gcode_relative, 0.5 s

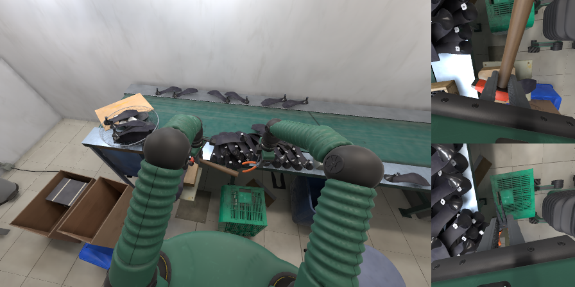R 559 -155 901, -1 0 -100, -99 -13 1, 18. L 541 160 895, 1 0 -100, -95 31 -1, 22. Base. Head 8 52. Camera 110 10 1611, 61 9 -79, 14 -99 0

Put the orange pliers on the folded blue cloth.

T1 G91 G1 X21.2 Y22.1 Z33.3 A-0.3 B-0.2 C-6.3 S0.1
T2 G91 G1 X-12.1 Y-9.5 Z11.3 A-0.1 B0.0 C9.3 S0.0
